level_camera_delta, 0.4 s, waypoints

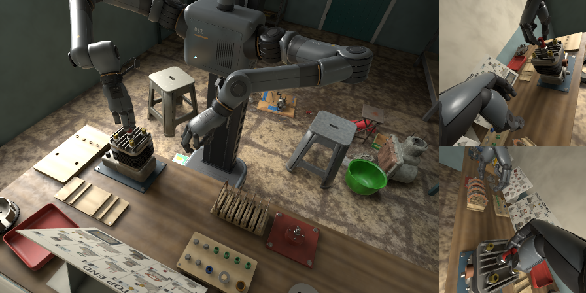R -249 600 651, 0 100 0, 42 0 -91, 10, tips 16 33 123, 25 59 125, 6 59 124, -14 43 56. L -12 589 569, 0 100 0, 86 0 50, 47, tips 17 -15 124, 26 -78 125, 6 -78 125, -13 -40 66. Base. Camera 832, 7 72 69, 100 -9 0

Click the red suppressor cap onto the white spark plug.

R500499500500500500504t500497500i500503500m500502500r500500500 L500500500500500500501t500500500i500499500m500500500r500500499 B500500500
